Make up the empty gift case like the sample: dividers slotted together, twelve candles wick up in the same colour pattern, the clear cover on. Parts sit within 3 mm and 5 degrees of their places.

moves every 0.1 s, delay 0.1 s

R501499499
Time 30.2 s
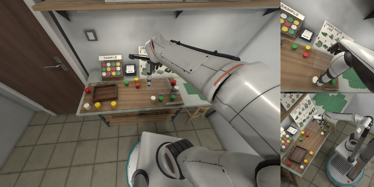C554 R523607373498600500520501598137t521485675i530648677m506649678r482650673l460647646e553527242

Rt500498500i500503499m500501500
Rt500488495i500514493m500508495r500504498l500501499
R501500500t499477488i500524486m500521486r500508494l499508495
Rt500470481i500531474m500534477r500526481l499516489
Rt502474480m500528476r500531477l497526478
Rt499484485m500515484r500526478l496525476
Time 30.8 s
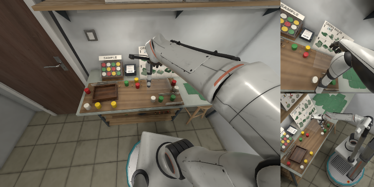C554 R523607373498600500520501598137t521458661i530675659m505676660r482667661l459657639e553527242

Rt499493492i500506493m500504492
Rt496498497r500504494
Rt501500499i500499501m500500501r500499501l500502497
R503506504500499500500t501507503i500492508m500494507r500492508l503492510
R507515510500497500500t502510509i500487513m500488513r500488512l504488513
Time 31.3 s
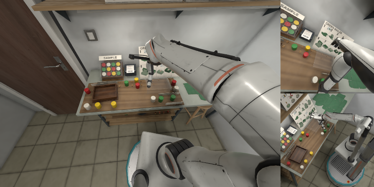C554 R523607373498600500519501598137t520447650i530684649m505685649r482685645l457676621e553527242

R512526516500495500500t500512511i500487512m500487512r500487512l502494506
R515533520500494500500t500512510i500494505m500489510r500495505l501496504
R517538522501493501500t500505505i500494505m500494505r500495504
R517538523501493501500t500502502i500497503r500497503
R517537523501494500500
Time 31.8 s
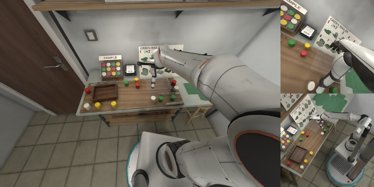C554 R530624383498600498508502600137t521463663i530669663m506669665r482671658l460666632e549526253

R517537524502494500500t500501500
R517536522502494500500t500502500
R517533519502494500500
R514527516502495500500t500501501i500498501m500498501
R511520512502497500500t500501500i500499500m500499500
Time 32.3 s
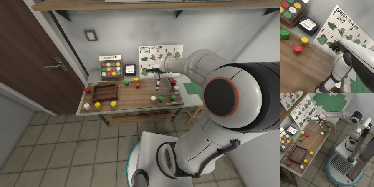C554 R539643394498600498496502600137t521465663i530668665m506668665r482669660l460665632e548528272

R507511507502498500500i500500499
R504504502m500501500
R502500500i500501500
hold
hold
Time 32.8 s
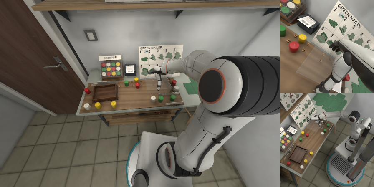C554 R541648398498600499493501600137t522467664i530668664m506668666r482669660l460665632e549529278

R500499499
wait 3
R500498498
hold
hold
R501500499
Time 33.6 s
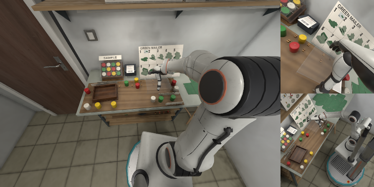C554 R541647397498600499493500600137t522467664i530667665m506668666r482669660l460665632e549529278

hold
R501502499
R500512500
R500522501499500501500
R500523500
R501517500
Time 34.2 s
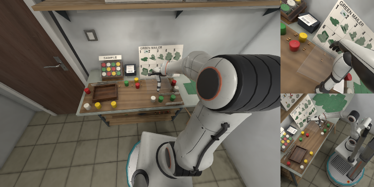C554 R541653398498600498493501600137t522467664i530667665m506668666r482669660l460665632e549530281

R500508499501500500500
hold
hold
Rt500503502i500496503m500496503r500496503l500497503
Rt500509506i500490507m500490507r500490507l500491507
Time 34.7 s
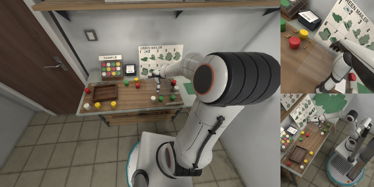C554 R541658398498600499493501600137t522467664i530667665m506668666r482669660l460665632e549531284

Rt500512508i500487509m500487509r500487509l500488509
Rt500502502i500487508m500487508r500488508l500488509
Rt501495497i500499500m500488506r500488506l500490507
Ri500496501m500498501
Rt500504501i500491504m500501499r500499500
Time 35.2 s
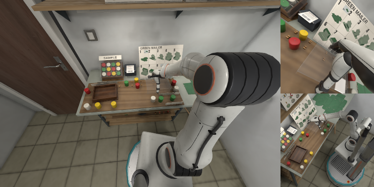C554 R541657398498600499493501600137t521466666i530660671m506653676r482653671l460651643e549531284

Rt499514505i500488505m500501498l501501500
Rt499518507i499487505m500496500
R501502497i499485505l501499500
Rt500510503m500495501r500498501l500496502
Rt500508502i500486505
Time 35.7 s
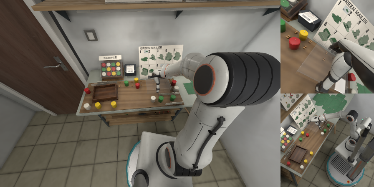C554 R541657398498600500493500600137t521473668i530659672m506654675r482654670l461650644e549531284

Rr500497501l499499501
Rt498508502i500485505r500497501
R501501497
R501498497
R501495497
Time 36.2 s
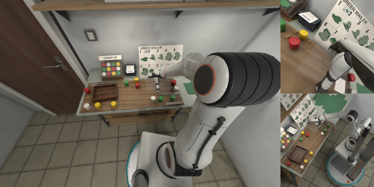C554 R541657398498600500493500600137t522473668i530658672m506653675r482653671l460649645e549531284

R501491498
R501481498
R500471497
R496460495
R490456492t498507502i499488504m500495501r501496501l500498501
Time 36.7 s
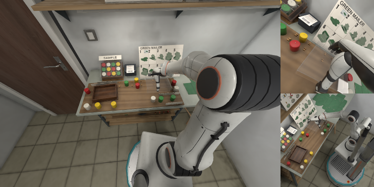C554 R541650397497600499493501600137t521474668i530656673m506653675r482653671l460648645e549530279

R479462484
R468472475500500500500
R460485469t497508502l500501499
R457494468500499500500
R456498467
